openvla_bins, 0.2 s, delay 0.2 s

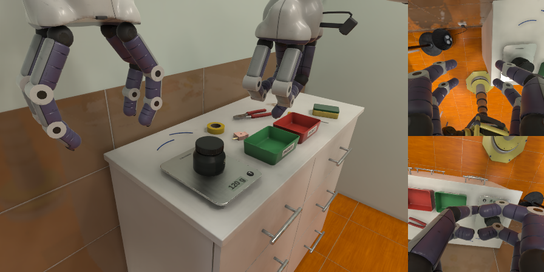R 168 -62 587, -2 89 46, -56 37 -74, 0, tips 0 0 235, 29 18 173, -29 17 173, -29 -18 173. L -177 -30 455, -2 89 46, 73 -30 61, 104, tips 30 65 235, 29 -65 235, -29 -65 235, -29 65 234. Camera 1217, 2 -89 -46

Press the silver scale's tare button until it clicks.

119 144 131 128 115 122 0 128 128 128 128 128 128 128 128 128 128 128 128 128 128 128 128 128 128 132 128 128 128 128 128 128 128 128 128 128 128 128
